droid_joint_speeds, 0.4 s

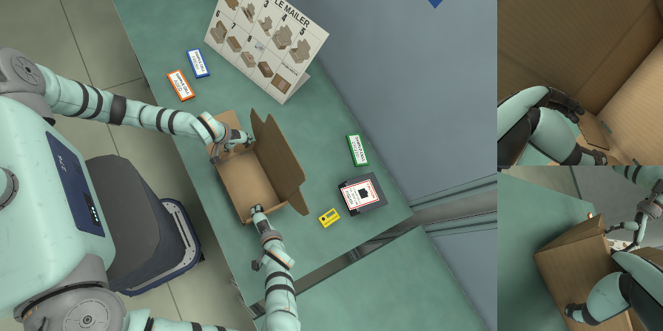R joints 65 54 -110 85 19 24 6, 443 -167 31, 39 23 -89, -9 97 22, 25, tips 9 25 104, 18 74 105, 2 51 100. L joints 24 13 -35 101 31 -96 67, 460 67 87, 2 -1 -100, -99 10 -2, 52, tips 13 -6 104, 18 -72 105, 4 -69 105. Torso joints 390. Base. Camera 231 -233 971, 25 24 -94, 89 -44 12

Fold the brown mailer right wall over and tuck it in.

[0.00, 0.00, 0.00, 0.00, 0.00, 0.00, 0.00, 0.88, 0.005, 0.026, -0.003, -0.002, -0.017, 0.000, 0.000, 0.000, 0.000, 0.00, 0.00, 0.00, 0.00, 0.00, 0.00, 0.00, 0.30, 0.000, 0.000, 0.000, 0.000, 0.000, 0.000, 0.000, -0.009, 0.001, 0.000, 0.000, 0.000, 0.000]
